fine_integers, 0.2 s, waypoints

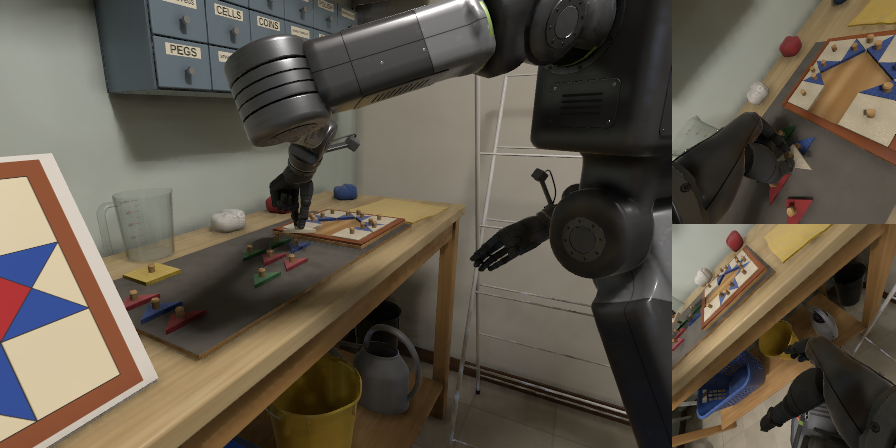R 254 -8 -9, -20 87 -45, 91 0 -42, 96, tips 15 -12 123, 21 106 124, 4 106 125, -13 107 122, -28 104 102. L 422 398 82, -1 0 -100, -99 -16 1, 1, tips 15 -35 124, 16 -58 126, 7 -44 69, -10 -41 61, -21 -40 56. Base. Camera -390 665 305, 88 -39 -26, -41 -91 -1
25437,-788,-868,-16482,-12641,-5262,9600,1494,-1197,12309,2112,10565,12424,394,10619,12530,-1255,10669,12163,-2816,10436,10223,42221,39784,8219,23850,-20370,-36,110,1476,-3480,12419,1578,-5788,12558,658,-4392,6864,-1030,-4084,6135,-2137,-4002,5578,0,0,0

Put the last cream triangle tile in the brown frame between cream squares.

25462,-806,-878,-16471,-12631,-5259,9600,1493,-1193,12310,2112,10562,12425,393,10616,12531,-1256,10666,12164,-2816,10434,10224,46959,34703,8190,20886,-23402,-36,0,1585,-3930,12312,1609,-5399,12447,652,-4381,6841,-1049,-4108,6106,-2092,-3998,5577,1,-13,1
